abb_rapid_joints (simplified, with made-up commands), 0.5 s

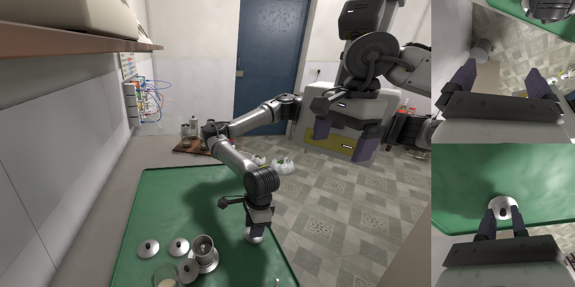R joints 76 24 -83 94 -103 92 -72, 530 -68 839, 0 0 -100, -63 -78 0, 30. L joints 111 25 -80 95 111 -106 44, 475 71 1153, 0 0 -100, -52 -86 0, 94. Torso joints 236. Base. Camera 940 123 1329, -68 -59 -43, -66 75 2
T_ROB_R: MoveAbsJ [75.5,24.3,-83.0,93.9,-103.1,92.0,-72.4], v10, fine, tool0;
T_ROB_R: g_MoveTo 30.0;
T_ROB_L: MoveAbsJ [110.6,24.7,-79.8,95.3,111.2,-106.4,44.3], v10, fine, tool0;
T_ROB_L: g_MoveTo 94.0;
Set_torso [235.8];
Set_base [0.0,0.0,0.0];

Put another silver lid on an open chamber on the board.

T_ROB_R: MoveAbsJ [74.4,24.3,-83.5,93.8,-104.1,90.7,-72.5], v30, fine, tool0;
T_ROB_R: g_MoveTo 20.0;
Set_base [0.2,-0.1,0.0];
